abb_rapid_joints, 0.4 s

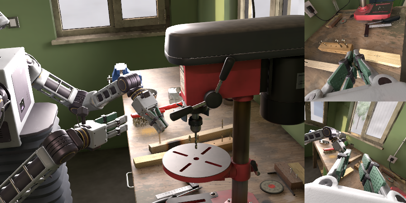R joints -14 29 38 134 -79 64 -40, 470 -329 251, 70 71 -9, 71 -70 0, 34. L joints 43 12 -43 99 41 -70 0, 638 -105 110, 47 -61 -65, -80 -61 -1, 4. Torso joints 330. Camera 484 -1432 752, 9 92 -37, 99 -12 -6
T_ROB_R: MoveAbsJ [-14.5,29.0,38.4,133.5,-78.5,64.5,-40.3], vmax, fine, tool0;
T_ROB_R: g_MoveTo 34.0;
T_ROB_L: MoveAbsJ [42.6,12.4,-43.1,99.1,41.2,-69.7,0.0], vmax, fine, tool0;
T_ROB_L: g_MoveTo 3.5;
Set_torso [330.4];

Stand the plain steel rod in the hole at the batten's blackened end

T_ROB_L: MoveAbsJ [42.1,12.5,-43.4,99.0,41.0,-69.1,-0.2], vmax, fine, tool0;
T_ROB_L: g_MoveTo 0.0;
